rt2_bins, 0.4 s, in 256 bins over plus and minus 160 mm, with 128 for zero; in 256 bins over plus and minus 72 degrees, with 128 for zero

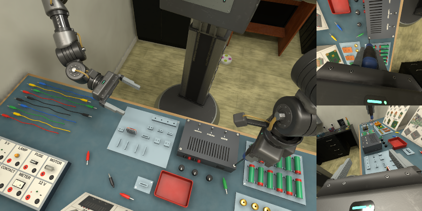R 512 -85 164, -11 96 -26, 99 11 0, 110. L 518 342 224, 0 0 -100, -99 10 0, 29. Base. Camera 777 200 719, -45 -28 -85, -50 86 -2

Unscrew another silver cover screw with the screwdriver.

0 128 128 128 128 128 128 0 128 128 124 128 128 128 255 128 128 128
